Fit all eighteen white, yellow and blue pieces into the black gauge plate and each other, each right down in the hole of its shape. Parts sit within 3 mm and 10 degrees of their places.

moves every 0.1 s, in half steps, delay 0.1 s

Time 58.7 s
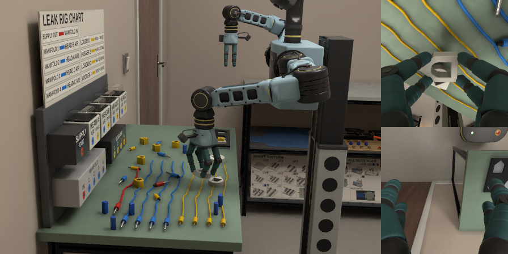C515 R547561789500600500492500400112t519434631i519566631m481566631r481434631e618527808 L509618587499600500441500581032t519524630i519475631m481475631r481525631e580549561

L531488661500472498500
Re500500500 L532496667500470498500e408508520
L532498669502470500500e389504531
L532498667502472500500
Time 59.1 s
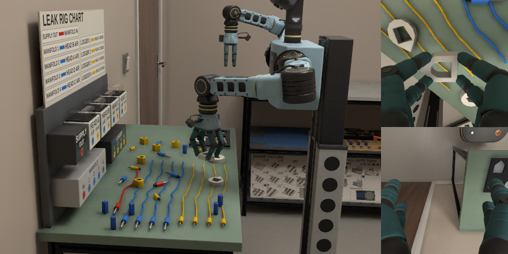C515 R547561789500600500492500400112t519434631i519566631m481566631r481434631e618527808 L513614613500600499430501571032t519524630i519475631m481475631r481525631e569550562

L532500667500472500500
L534500667502472500500
L534500669502470500500
L534500669502470500500e365508625
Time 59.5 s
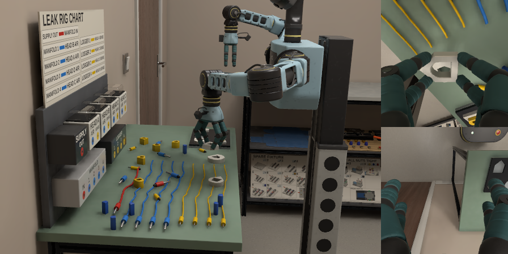C515 R546561789500600500492500400112t519434631i519566631m481566631r481434631e618527808 L518614641500600499419501558032t519524630i519475631m481475631r481525631e547551571

L534500669502472498500e378510638
L534498669502472500500e395510654
L534498669502472500500e414512663
L534500669504470500500e436512671
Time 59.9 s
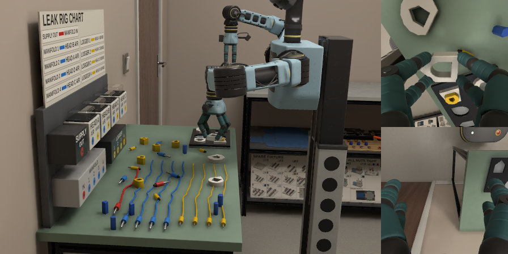C515 R546561789500600500492500400112t519434631i519566631m481566631r481434631e618527808 L522614669500600498410501544032t519524630i519475631m481475631r481525631e526553593

L534500669504470500500e456514673
L534498669504470500500e474508670
L534498669504472500500e492508670
L534500665504472502500e510508667
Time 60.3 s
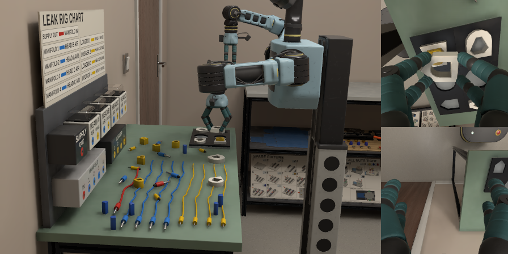C515 R546562789500600500492500400112t519434631i519566631m481566631r481434631e618527808 L527614697501600498404501528032t519524630i519475631m481475631r481525631e516554622

L533512657504474502500
L531526639504476502500
L524542602504482500500
L515548563
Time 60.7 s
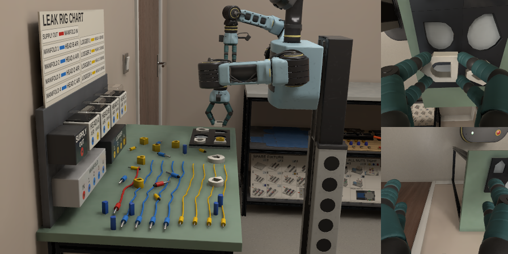C515 R547562789500600500492500400112t519434631i519566631m481566631r481434631e618527808 L531616724501600499401501514032t519524630i519475631m481475631r481525631e519556649

L507538531
hold
hold
hold
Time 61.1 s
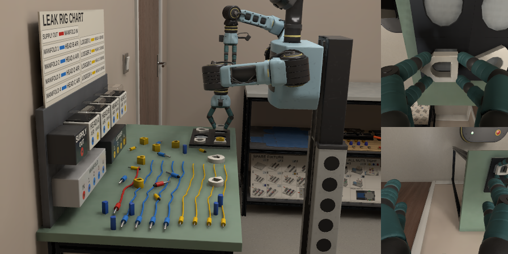C515 R546562789500600500492500400112t519434631i519566631m481566631r481434631e618527808 L533622732501600499400501509032t519524630i519475631m481475631r481525631e522559656

hold
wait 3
L502498496
hold
hold
